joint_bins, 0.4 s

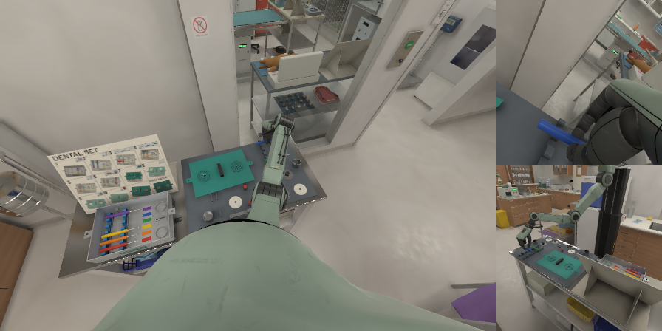R joints 21 38 62 18 -67 -31, 787 -187 947, 2 0 -100, 99 13 2, 0, tips 20 42 148, 22 70 150, 8 53 79, -13 49 72. Torso joints 730. Base. Camera 102 -9 1699, 57 -6 -82, -11 -99 0

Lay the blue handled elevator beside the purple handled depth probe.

109 91 195 117 109 156 0 128 128 128 128 128 128 128 128 127 128 128 126 128 128 128 128
